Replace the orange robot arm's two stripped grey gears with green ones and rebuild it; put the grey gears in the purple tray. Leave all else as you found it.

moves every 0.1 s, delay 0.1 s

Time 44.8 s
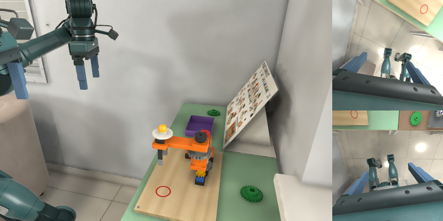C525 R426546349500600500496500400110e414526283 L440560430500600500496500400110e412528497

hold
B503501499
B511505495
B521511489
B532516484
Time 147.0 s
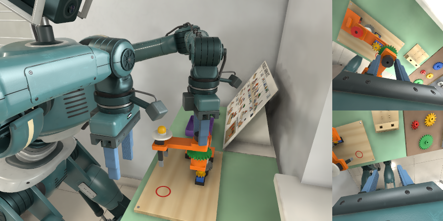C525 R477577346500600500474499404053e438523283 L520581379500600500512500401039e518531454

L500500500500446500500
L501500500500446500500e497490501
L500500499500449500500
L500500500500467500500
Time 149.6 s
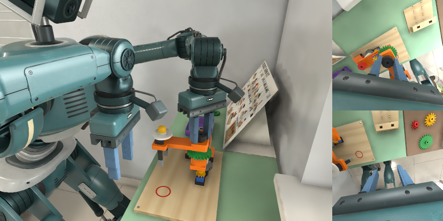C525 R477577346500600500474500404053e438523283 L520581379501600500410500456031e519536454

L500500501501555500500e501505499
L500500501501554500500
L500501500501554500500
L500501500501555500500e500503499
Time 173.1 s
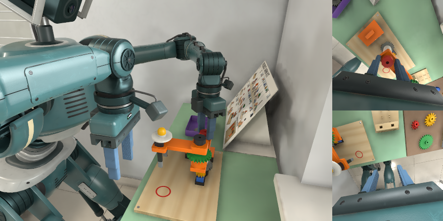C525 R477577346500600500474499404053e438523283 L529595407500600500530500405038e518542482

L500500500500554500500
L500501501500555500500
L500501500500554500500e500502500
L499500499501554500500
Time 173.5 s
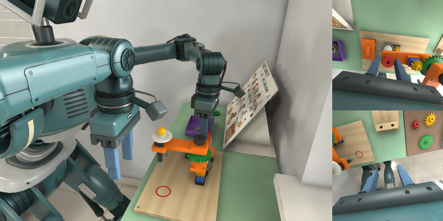C525 R477577346500600500474500404053e438523283 L529595407501600500452500412038e518544482

L499500499501554500500
L500500500500555500500
L501500501500555501500e500500501
L500500501500554500500
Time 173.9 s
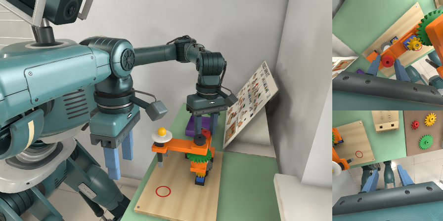C525 R477577346500600500474500404053e438523283 L529595407500600500407500464038e518545481

L500499500500554500500
L500500500500555500500
L500500499500554500500e500499500
L500500500500554500500
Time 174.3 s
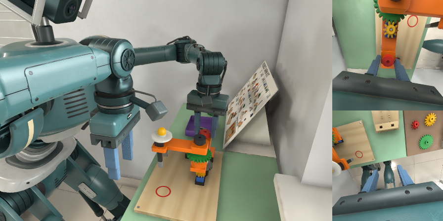C525 R477577346500600500474499404053e438523283 L529595407500600500414500552038e518546481

L500499499500555500500
L501500500500555500500
L501501500500554500500
L500501500500554500500e500501500
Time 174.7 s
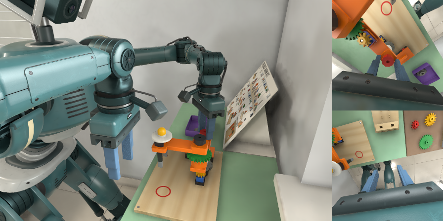C525 R477577346500600500474499404053e438523283 L529595407500600500469500595038e518546481

L499500500500555500500
L499500500500554500500
L500500501500554500500
L500500501500554500500e500500500
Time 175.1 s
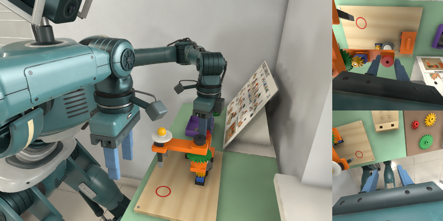C525 R477577346500600500474499404053e438523283 L529595407500600500555500583038e518547481

L500500501500551500500
L500500500500532500500
L500501500500512500500
hold
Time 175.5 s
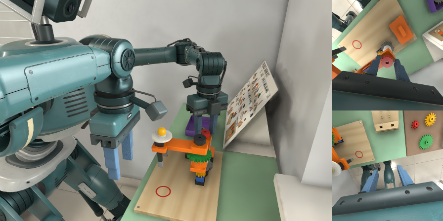C525 R477577346500600499474499404053e438522282 L529595408500600501592500540038e518548481

L500500500500500500483
hold
hold
hold
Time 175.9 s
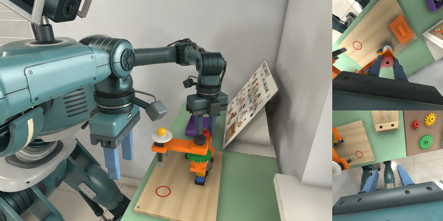C525 R477577346500600500474500404053e438522282 L529595407500600501593500538030e519548481

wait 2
L501499500500477500500
L501499500500455500500e500497499
L501499500500445500500
L501499500500445500500
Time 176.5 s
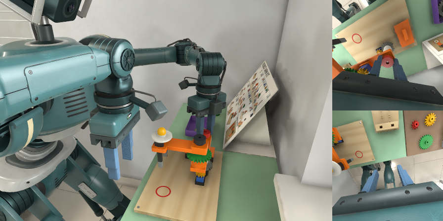C525 R477577346500600500474500404053e438523282 L529595407500600500582500557030e518548481

L501499500500445500500e500497499
L501499499500444499500
L501499499500444499500
L501499500500444499500e500497499
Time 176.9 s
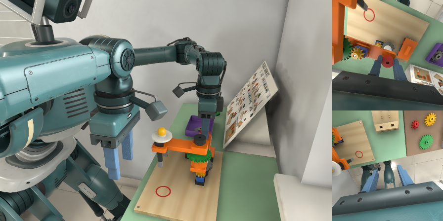C525 R477577346500600500474500404053e438523283 L528595407499600500506500600030e518547481

L501499500500444499500
L501500500500445500500e500496499
L501499500500445500500
L501499500500445500500
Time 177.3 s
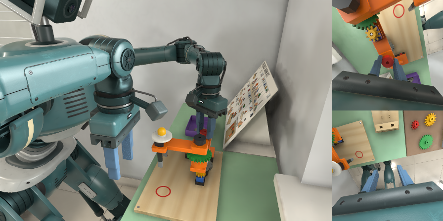C525 R477577346500600500474500404053e438523283 L528595407500600500439500579030e518546481

L501499501500445500500e499496501
L501499501500445500500
L501499501500445500500
L501499501501445500500
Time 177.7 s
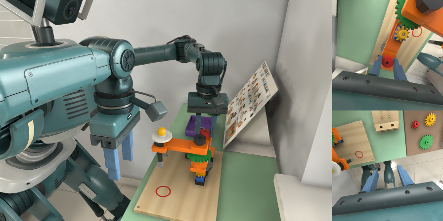C525 R477577346500600500474500404053e438523283 L528595407500600500400500501030e518545481

L500499501501445500500e500495500
L500499501500446500500
L500499501500446500500
L500499501501445500500
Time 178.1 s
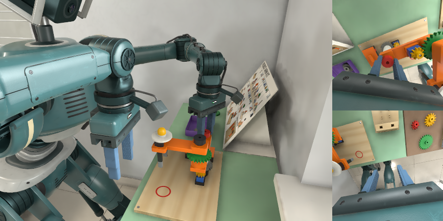C525 R477577346500600499474499404053e438523283 L529595407500600500431500428030e518544481

L500499501500445500500e499494501
L500499501500445500500
L500499501501446500500
L500499500500446500500
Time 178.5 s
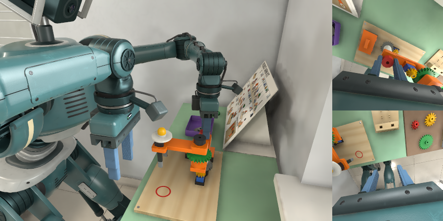C525 R477577346500600500474499404053e438523283 L529595407500600500494500400030e518542482

L500500500500446500500
L500500500501445500500e499493500
L500500500500445500500
L500500500500449500500
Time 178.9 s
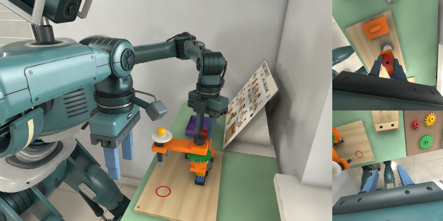C525 R477577346500600500474499404053e438523283 L529595407500600500575500434030e518541482

L500500500501468500500
L500500499500488500515
L500501499500498500509
hold
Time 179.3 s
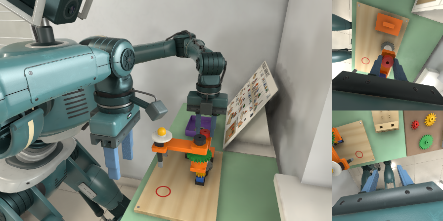C525 R477577346500600500474500404053e438523283 L529595407500600500597500476030e518540482

hold
L500500501500504500500
L500499500500522500500
L500499500500542500500
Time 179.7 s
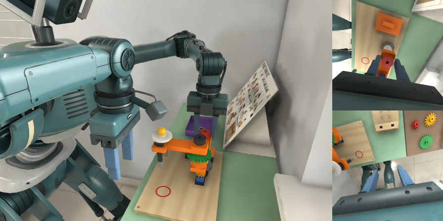C525 R477577346500600500474499404053e438523283 L529595407500600500597500475039e518541482

L500500500500553500500e501502498
L500500500500554500500
L500500500500554500500
L500501500501554500500
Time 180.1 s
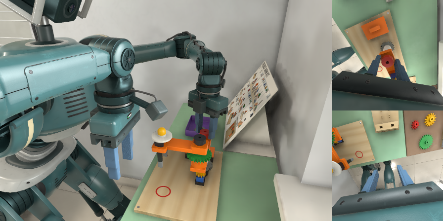C525 R477577346500600499474499404053e438522283 L529595407500600500565500424039e518542481

L500500500500555500500e500500499
L500499500500555500500
L500499500500554500500
L500500500500555500500
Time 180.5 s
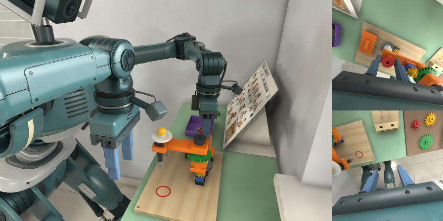C525 R477577346500600500474500404053e438523283 L529595407500600500491500400039e518543481

L500501500500555500500
L500500500500554500500e500500500
L501499500501554500500
L501499500501555500500
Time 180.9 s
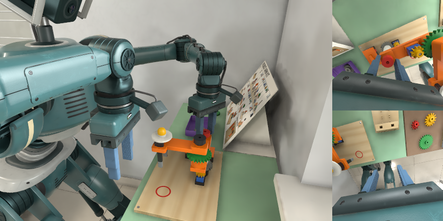C525 R477577346500600500474500404053e438523283 L529595407500600500416500446039e518544481

L500500500500555500500
L500500500500555500500e500500500
L500500500500554500500
L500500500500555500500
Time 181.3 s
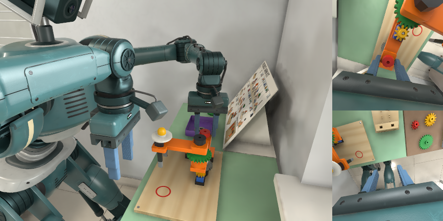C525 R477577346500600500474499404053e438523283 L529595407500600500401500514039e518545481

L500500500500555500500
L500500500500554500500e500501500
L500500500500554500500
L500499501500554500500
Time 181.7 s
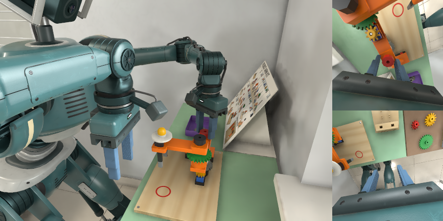C525 R477577346500600500474499404053e438523283 L529594407500600500442500581039e518546481

L500500501500555500500
L500500500500555500500e500500500
L499501500500554500500
L499501500500554500500
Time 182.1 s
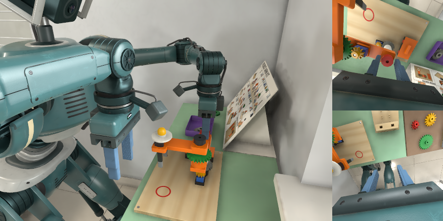C525 R477577346500600500474499404053e438523283 L529594407500600500528500596039e518547481

L500501500500555500500
L500500500500551500500e500498499
L500500500500532500500
hold
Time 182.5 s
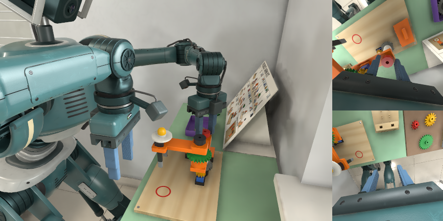C525 R477577346500600500474499404053e438523283 L529595407500600500588500548039e518548481

hold
L500500500500500500483
hold
hold
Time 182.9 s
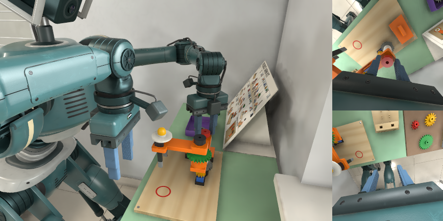C525 R477577346500600500474500404053e438523283 L529595407500600500592500538034e518547481

hold
hold
hold
L501500500500477500500
L501499500500455500500
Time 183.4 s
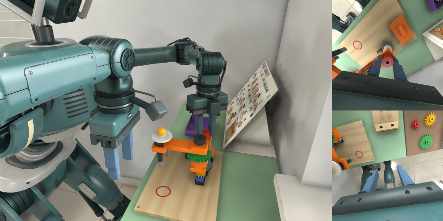C525 R477577346500600500474499404053e438523283 L529595407500600500592500538030e518547481

L501499500500446500500
L502499500500445500500
L501499500500444500500e500496499
L501499500500445500500
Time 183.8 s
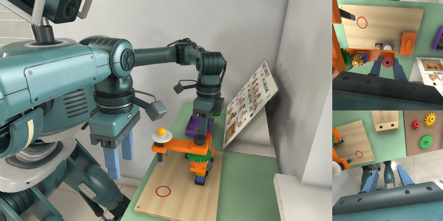C525 R477577346500600500474500404053e438523283 L528595407500600500535500594030e518548481

L501499501500445500500
L502498501500445500500e500497499
L502498501501445500500
L502498501501445500500
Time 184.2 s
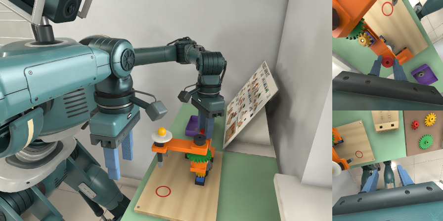C525 R477577346500600500474500404053e438523283 L528595407500600500466500594030e518547481

L502498501500445500500e499495501
L502499501501444500500
L501499501501445500500
L501499501500445500500
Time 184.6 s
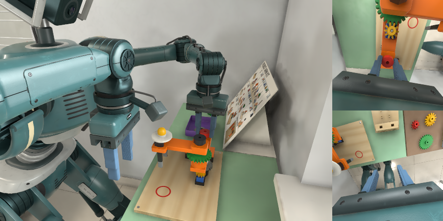C525 R477577346500600500474500404053e438524283 L528595407500600500405500530030e518545481

L501499501500445500500e500495499
L501499501500445500500
L501499501500445500500
L501499501500444500500
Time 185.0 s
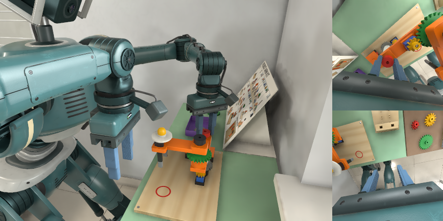C525 R477577346500600499474499404053e438523283 L529595407500600500408500462030e518544481

L501499501500445500500e499495501
L501499501500445500500
L500499500500445500500
L500499500500445500500
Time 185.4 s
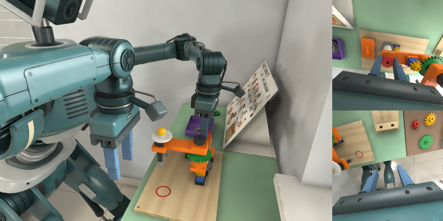C525 R477577346500600500474500404053e438523283 L529594407500600500474500403030e518543481

L500499500500446500500e500495499
L500499500500446500500
L500499500500445500500
L500499500500445500500e499494500
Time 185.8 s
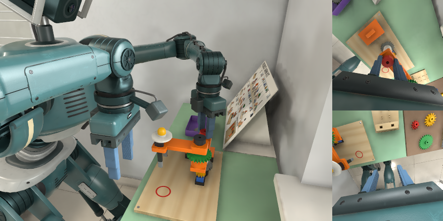C525 R477577346500600499474499404053e438523283 L529594407500600500552500414030e518542482

L500499500500445500500
L500499500500449500500
L500499499500468500500
L500499499500488500515
